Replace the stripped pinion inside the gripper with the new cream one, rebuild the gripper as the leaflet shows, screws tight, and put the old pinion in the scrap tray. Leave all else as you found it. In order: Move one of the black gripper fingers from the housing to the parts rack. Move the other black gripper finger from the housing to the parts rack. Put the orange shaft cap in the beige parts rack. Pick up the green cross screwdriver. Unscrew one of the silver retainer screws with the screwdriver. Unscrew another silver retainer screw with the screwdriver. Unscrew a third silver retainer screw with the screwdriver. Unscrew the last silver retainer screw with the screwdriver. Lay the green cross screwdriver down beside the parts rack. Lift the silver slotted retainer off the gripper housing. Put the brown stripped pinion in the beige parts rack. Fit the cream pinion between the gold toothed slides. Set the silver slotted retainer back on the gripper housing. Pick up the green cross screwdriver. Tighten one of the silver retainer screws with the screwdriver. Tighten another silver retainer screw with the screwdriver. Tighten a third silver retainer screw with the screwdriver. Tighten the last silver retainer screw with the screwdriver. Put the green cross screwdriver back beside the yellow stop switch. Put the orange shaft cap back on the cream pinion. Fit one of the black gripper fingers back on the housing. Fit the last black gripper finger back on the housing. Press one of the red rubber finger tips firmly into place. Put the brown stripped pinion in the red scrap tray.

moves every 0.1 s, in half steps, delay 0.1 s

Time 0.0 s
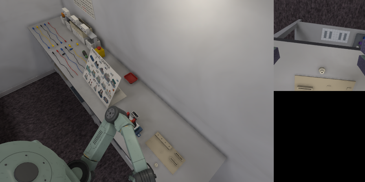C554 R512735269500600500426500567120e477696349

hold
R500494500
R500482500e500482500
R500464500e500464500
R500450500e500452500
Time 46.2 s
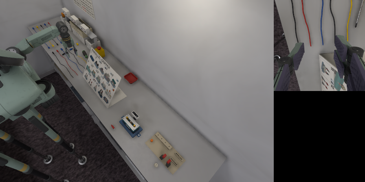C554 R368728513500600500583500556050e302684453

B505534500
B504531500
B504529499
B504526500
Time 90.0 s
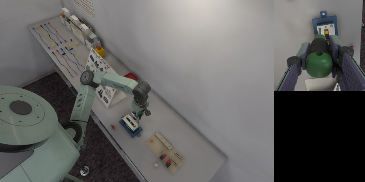C554 R510715362500600500410500456031e436684404

R500500500500610500500e497494498
R500498500500610500500e498496499
R500498500500608500500e500500500
R500500500500610500500e500500500
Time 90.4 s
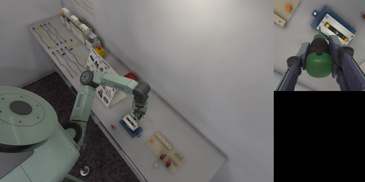C554 R510714362500600500405500532031e435683403

R500502500500602500500e502504501
R500508500500568500500
R500514500
hold
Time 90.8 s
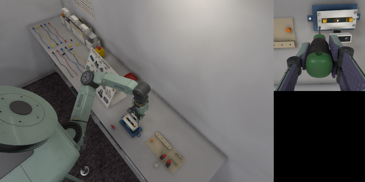C554 R510716362500600500439500580031e436685404

hold
R500506500499500502500
hold
R500506500499498502500
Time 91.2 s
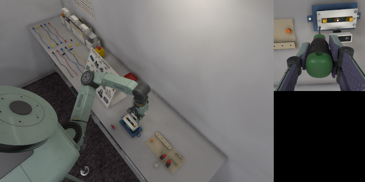C554 R510716362500600500440500580031e436685404

R497506500500484500500
R496506499500464500500
R497506500499434502500
R497506500500408503500e476452483
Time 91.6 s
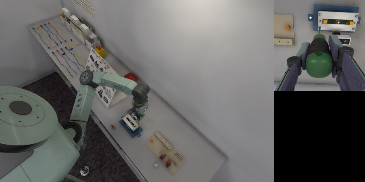C554 R510716362501600500427501569031e435684404

R499506502499394502500
R498506499499392502500e488476489
R500506500499390502500e501498498
R500506500499390502500e501498498
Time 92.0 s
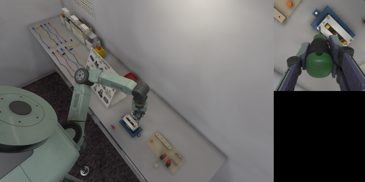C554 R509716362501600501400501503031e430676401

R500506500499390502500e500500500
R498506499499392502500e502508504
R500506500499390502500e499504502
R500506500499390502500e500506503
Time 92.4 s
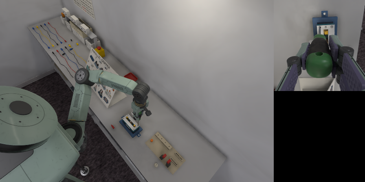C554 R509716362500600501427500432031e431676401

R500506500500390500500e497500500
R500506500500390500500e496500502
R500508500500392500500e501508506
R500508500500390500500e499504502
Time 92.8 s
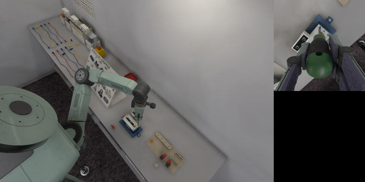C554 R509716362500600500495500400031e431675400

R500508500500390500500e497502500
R502508501500392500500e499504502
R502508501500390500500e496498499
R502508501500390500500e497500500
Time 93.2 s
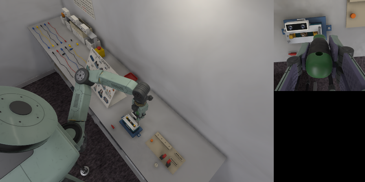C554 R509716362499600500566500425031e431676400

R500508500501390498500e499508504
R500508500503392500500e499502502
R500508503502390501500e499502502
R500508503502388501500e493490495
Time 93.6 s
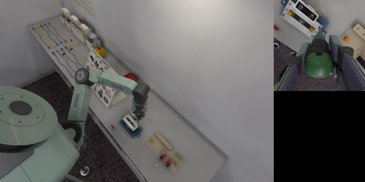C554 R509716362500600500600500491031e431676400

R500508503502390501500e495492497
R499506502502398501500e493486493
R502500501502432501500
R502492501502480501500
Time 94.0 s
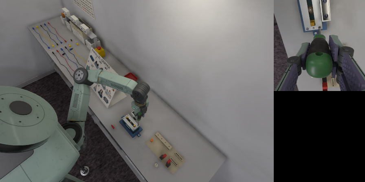C554 R510716362500600499580500560031e429674400

R502490501502538501500
R502494501501584498500
R502500501500606500500
R500500500500608500500
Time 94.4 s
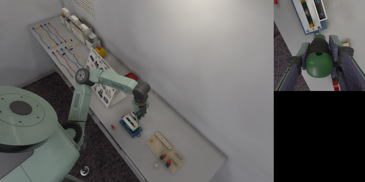C554 R510714362500600500596500529031e431676401

R498500499500610500500
R500500500500610500500e513520506
R501500498500608500500e506506502
R500500500500612500500e500498500
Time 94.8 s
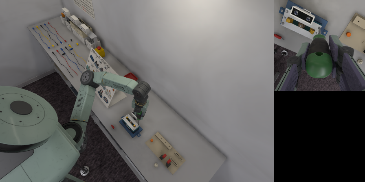C554 R510715362500600500588500453031e436684404

R500500500500610500500e494492498
R500500500500608500500e498496499
R500498500500610500500e500500500
R500500500500612500500e500500500
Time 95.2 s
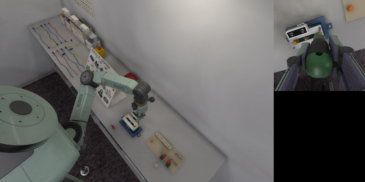C554 R510714362500600500528500404031e436683403

R500500500499610502500e502504501
R500500500499608502500e500500500
R500500500500610500500e497494498
R500500500500610500500e500500500
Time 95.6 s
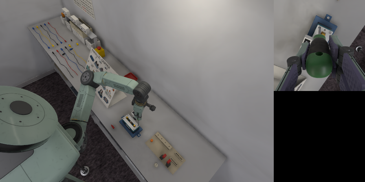C554 R510715362499600500451500413031e436684404

R500498500498612499500e498498499
R500500500497612500500e502504501
R500500500500610500500e502502501
R501500498500608500500e500500500
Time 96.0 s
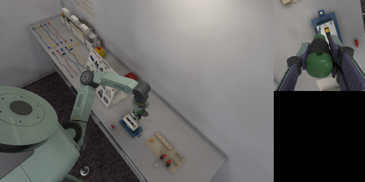C554 R510715362500600500404500473031e436684403

R500498500500612500500e503502500
R500500500500610500500e500500500
R500500500500612500500e496494499
R500502500500604500500e498496499
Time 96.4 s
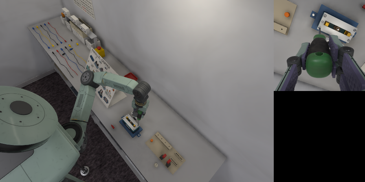C554 R510715362500600500414500550031e436684404

R500506500500566500500
R500514500500526500500
hold
hold
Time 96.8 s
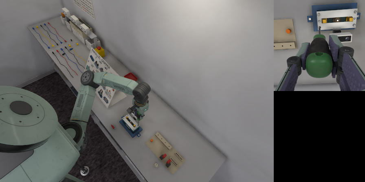C554 R510716362500600500440500580031e436685404

hold
R499506502499484502500
R497506500500464500500
R496506499500432500500
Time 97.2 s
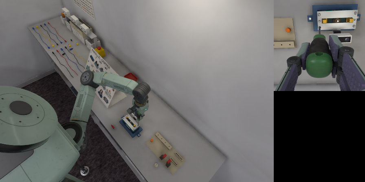C554 R510716362500600500434500576031e436685404

R497506500500408503500
R499506502499392502500
R499506502499390502500e486472488
R500506500499392502500e498492496
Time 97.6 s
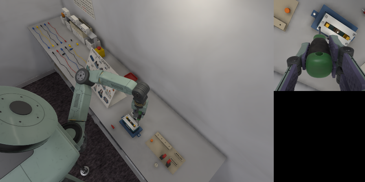C554 R509716362501600500402501521031e431677401

R500506500500392503500e504502501
R500506500499392502500e503506502
R498506499499390502500e500506503
R500506500499390502500e498498499
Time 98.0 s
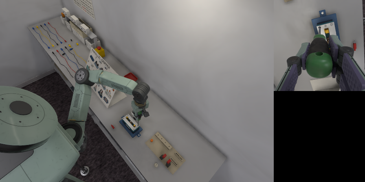C554 R509716362500600500415500447030e431676401

R500506500499392502500e499502502
R500506500499390502500e501508506
R500506500500392500500e499502502
R500506500500390500500e499504502
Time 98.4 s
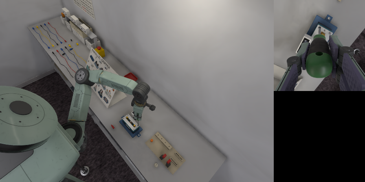C554 R509716362500600500476500403030e431676401

R500508500500390500500e497500500
R500508500500392500500e499502502
R500508500500392500500e501508506
R500508500500390500500e499504502
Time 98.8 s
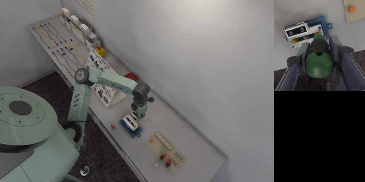C554 R509716362500600500550500413030e431675400

R502508501500390500500e497502500
R502508501500392500500e499502502
R502508501500388500500e499502502
R499508502500390500500e500506503
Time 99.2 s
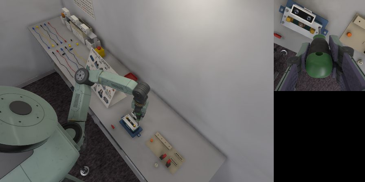C554 R509716362500600500596500473030e431676400

R499508502502392501500e494496498
R499508502502390501500e495494497
R502506501502398501500e491482491
R502500501502434501500
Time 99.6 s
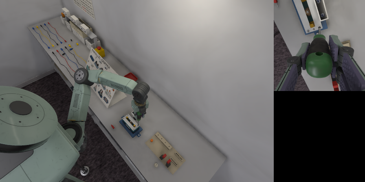C554 R509716362500600500588500548030e430675400

R503492502502480501500
R502490501502538501500
R502494501500582500500
R500500500500606500500
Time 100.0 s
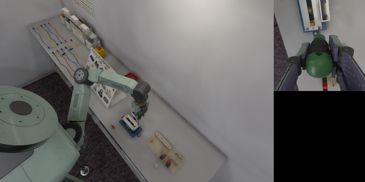C554 R510714362500600500588500547030e430673399

R500500500500610500500e522542518
R500500500500610500500
R501500498500610500500e511522508
R500500500500610500500e508510503
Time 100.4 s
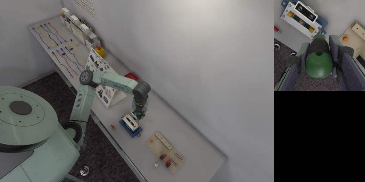C554 R510714362500600500596500471030e435683403

R500498500500610500500e502502501
R500500500499610502500e500500500
R500500500499610502500e498496499
R500500500500610500500e496496499
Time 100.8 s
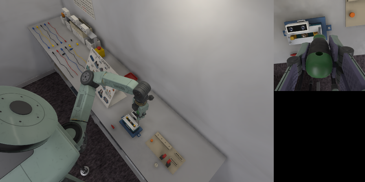C554 R510714362499600500546500411031e436684403

R500500500498610499500e496496499
R500500500498610499500e502506501
R500498500500608500500e500502500
R500500500500610500500e502504501
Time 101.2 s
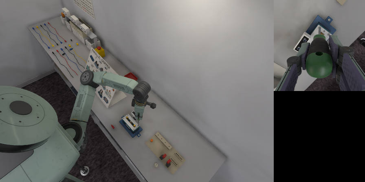C554 R510714362500600500469500405031e436684403

R498500499500610500500e500500500
R500500500500612500500e497492498
R500500500500610500500e498496499
R500500500499610502500e502502501
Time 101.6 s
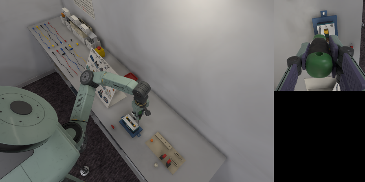C554 R510714362500600500410500456031e435683403

R500500500499610502500e502502501
R500500500500612500500e504504501
R501498498498612499500e500500500
R500500500500610500500e502504501
